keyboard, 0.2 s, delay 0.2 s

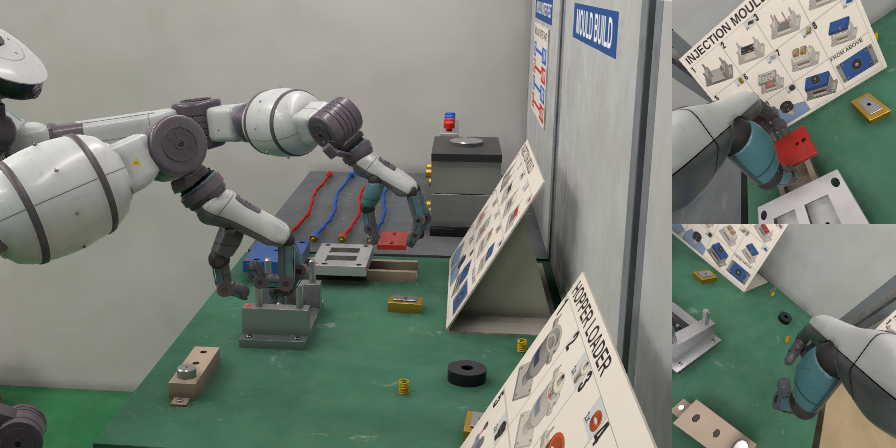R -113 441 1280, -2 100 0, 100 2 4, 12, tips 24 35 133, 26 82 136, 9 54 93. L 112 492 1811, 1 100 0, -99 1 12, 50, tips 22 -22 153, 34 -93 154, 9 -93 154. Camera 1381, 0 25 97, 100 1 0

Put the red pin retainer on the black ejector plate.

L> a28 r6 s37 x15
